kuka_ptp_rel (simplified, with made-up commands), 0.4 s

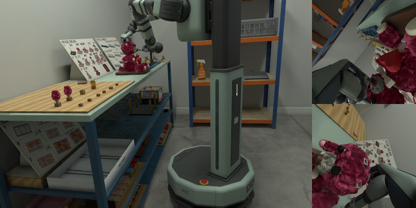R joints 106 -1 35 39 0 -46 -79, 685 -1 968, 24 -3 -97, 18 98 2, 55, tips 12 -10 103, 19 77 108, 6 37 63, -8 34 55. L joints 106 -7 29 104 -22 87 -137, 564 -28 945, 94 34 0, -34 94 -3, 0, tips 18 -37 68, 15 -39 104, 5 -37 62, -8 -34 55. Torso joints 712. Base. Camera -654 1120 1026, 66 -69 -28, -73 -68 -7

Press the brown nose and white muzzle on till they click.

R: PTP_REL {A1 -0.79, A2 -0.66, A3 -0.01, A4 -1.90, A5 0.04, A6 -0.89, A7 0.07}
R: GRIP(59.4)
R: SET_index({index_x -3.3, index_y 8.6, index_z -2.5})
L: PTP_REL {A1 -4.50, A2 2.52, A3 6.95, A4 -1.31, A5 3.39, A6 3.45, A7 -5.53}
L: SET_index({index_x 0.6, index_y 1.4, index_z -0.1})
